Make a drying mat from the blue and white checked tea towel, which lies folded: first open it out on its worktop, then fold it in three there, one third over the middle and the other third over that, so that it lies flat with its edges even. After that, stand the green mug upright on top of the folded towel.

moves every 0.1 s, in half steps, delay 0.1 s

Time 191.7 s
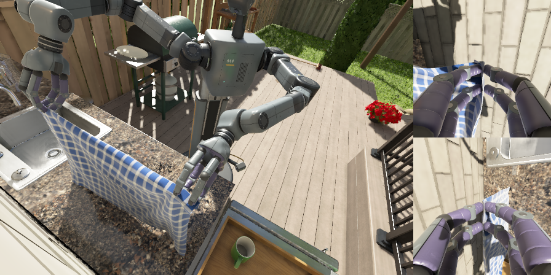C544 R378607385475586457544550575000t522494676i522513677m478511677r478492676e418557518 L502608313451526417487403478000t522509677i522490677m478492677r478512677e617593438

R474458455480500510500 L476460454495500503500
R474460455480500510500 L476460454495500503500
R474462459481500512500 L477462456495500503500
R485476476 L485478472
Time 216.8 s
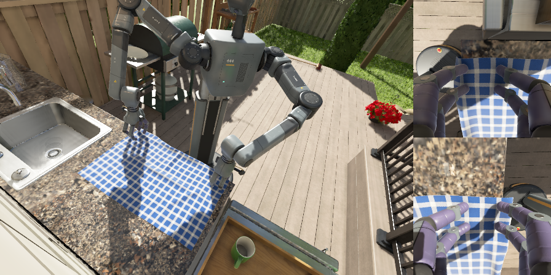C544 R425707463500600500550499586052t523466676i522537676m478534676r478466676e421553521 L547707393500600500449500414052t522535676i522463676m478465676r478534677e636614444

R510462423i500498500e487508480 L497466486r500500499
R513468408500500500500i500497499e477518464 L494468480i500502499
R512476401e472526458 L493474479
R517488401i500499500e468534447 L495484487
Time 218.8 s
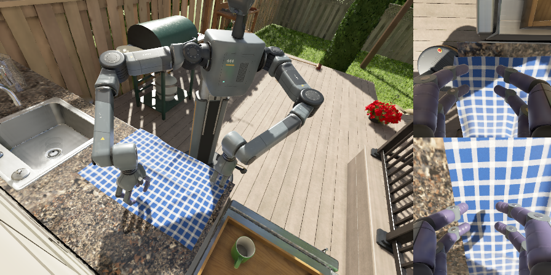C544 R449705363501600501551498586050t522465676i522535676m478534676r478466676e415607458 L546699388500600501449501414050t522535676i522465676m478465676r478534676e634609442

R502522495
R499516503
R498516501
R491510487
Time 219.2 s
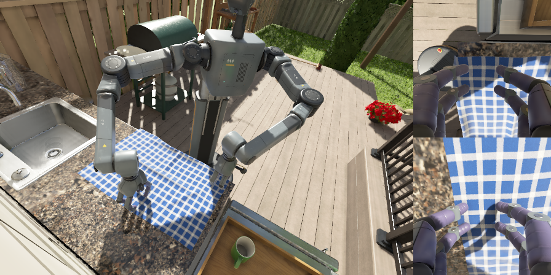C544 R449709362501600500551500586050t522465676i522535676m478534676r478466676e415609456 L546699388500600501449501414050t522535676i522465676m478465676r478534676e634609442

R483506471
R475506461
R475506461i500499500
R475506461t501500500r500498501
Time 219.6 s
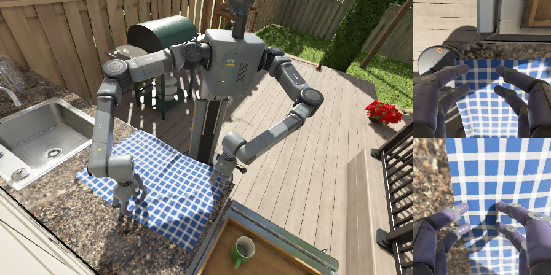C544 R446709356501600500550499586050t522466676i522535676m478534676r478467675e417612454 L546699388500600501449500414050t522535676i522465676m478465676r478534676e634609443

R476506463e517510476
R476506463r500497501
R475506461
R477506460r500496501 L499500498
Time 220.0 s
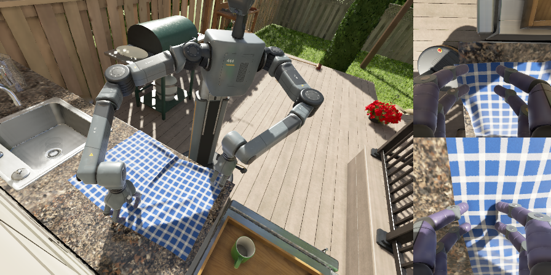C544 R440709347501600500550499586050t523466676i522535676m478534676r478467676e422615447 L546699389500600501449500414050t522535676i522465676m478465676r478534676e634610442

R477506464i500498500
R485506479t499499500r500495501
hold
Rr500495501
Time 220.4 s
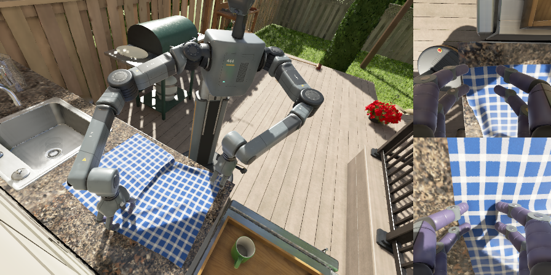C544 R437709342501600500550499586050t522466676i522535676m478534676r478466676e425617443 L546699388500600501449500414050t522535676i522465676m478465676r478534676e634610442

hold
Rr500496501
R498504501
R497486508
R494466519
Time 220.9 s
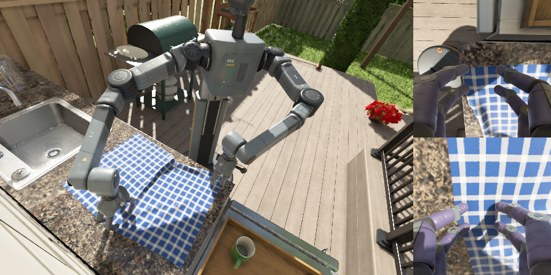C544 R437709342501600500550500586050t522465676i522534676m478534676r478465676e425617444 L546699388500600501449500414050t522535676i522465676m478465676r478534676e634610442

R489456544i500501500r500501500
R485456571r500503499
R481460586
R481466591r500502500
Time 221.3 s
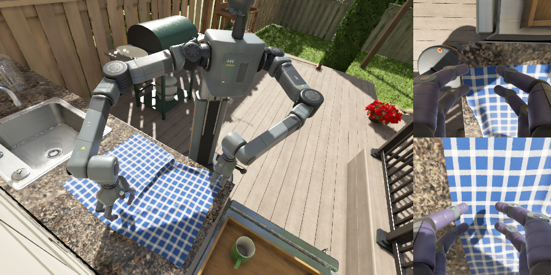C544 R435701351500600500550500586050t522465676i522534676m478534676r478464676e418610453 L546699388500600501449501414050t522535676i522465676m478465676r478534676e634610442

R483480594
R487492597502502499500
R490500599
R491502601
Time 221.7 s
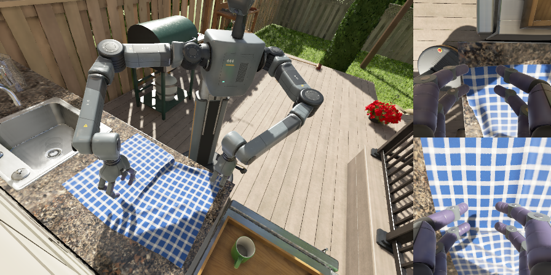C544 R431696374499600499551501586050t522465676i522534676m478534676r478465676e408591473 L546699388500600501449501414050t522535676i522465676m478465676r478534676e634610442

R491502601503502496500
R490502602e498440566
R489502600502502499500e503444566
R490502599e508444563
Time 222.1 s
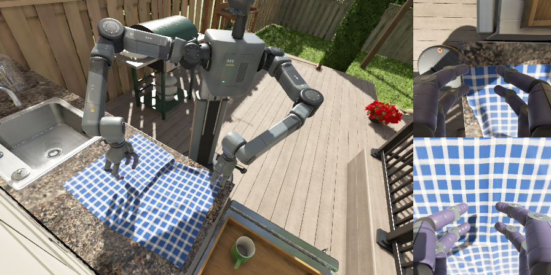C544 R429697394500600500552500586050t522465676i522534676m478534676r478465676e408580484 L546699388500600501449501414050t522535676i522465676m478465676r478534676e634610442

R491502601e512444563
R492502598502502499500e516448562
R492502598e519450560
R490502599e523454562
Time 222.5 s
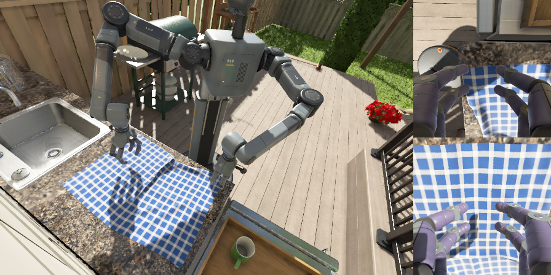C544 R427697415500600499553501585050t522465676i522534676m478534676r478465676e410567498 L546699388500600501449501414050t522535676i522465676m478465676r478534676e634610442

R490502599501502497500
R492504598
R492506594
R495512586e525474544
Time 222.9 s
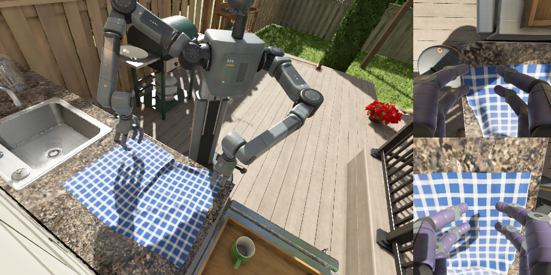C544 R425698438501600499554500584050t522465676i522534676m478534676r478465676e416557512 L546699388500600501449501414050t522535676i522465676m478465676r478534676e634610442

R497518578e519484537
R500522565e515488524
R500514538e507492510
R500504513e502498504
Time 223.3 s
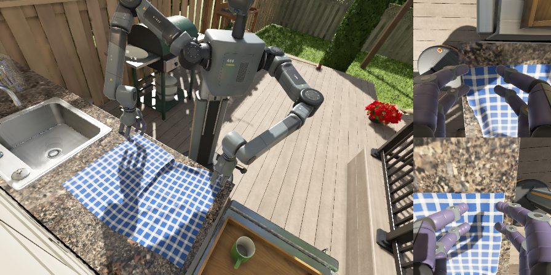C544 R425702455501600499554500584050t522465676i522534676m478534676r478465676e421552520 L546699388500600501449501414050t522535676i522465676m478465676r478534676e634610442

R500500500501502502500
hold
hold
R504508498 L488518515500492500500
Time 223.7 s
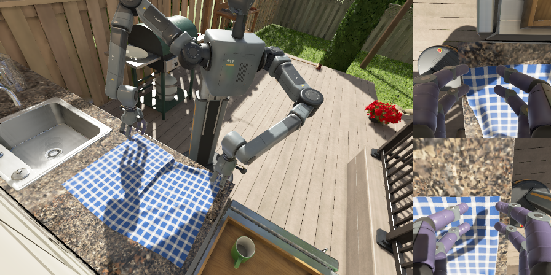C544 R425702456500600500555500584050t522465676i522534676m478534676r478465676e421552520 L546699388500600501449501414050t522535676i522465676m478465676r478534676e634609442

R507518496 L474538529500486500500
R507522496 L473542527500486500500
R504522495 L481532516499490498500
R504520498500502500500 L489524510
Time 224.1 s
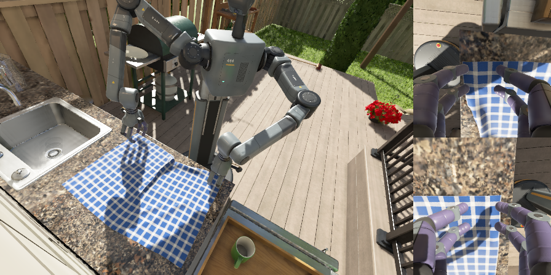C544 R426706456500600500555500584050t522465676i522534676m478534676r478465676e419553517 L542705393500600501457501410050t522535676i522465676m478465676r478534676e632613442

R501516502 L498520505
R498510505500498500500 L506512499
R496506509 L512506492501504502500
R492506511500498500500 L516506487500506500500
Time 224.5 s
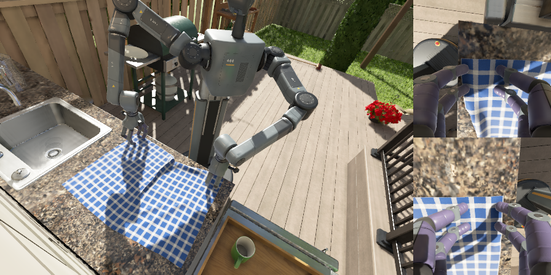C544 R426709456500600500554500584050t522465676i522534676m478534676r478465676e418555515 L541709394500600500458501409050t522534676i522465676m478465676r478534676e631614442

R489506513500496500500 L519506484500506500500
R488504515 L518506482500508500500
R488504515502496499500t501500500i500502501 L518506482500508500500r500501501
R489504514502496499500 L519506484500508500500i500500501
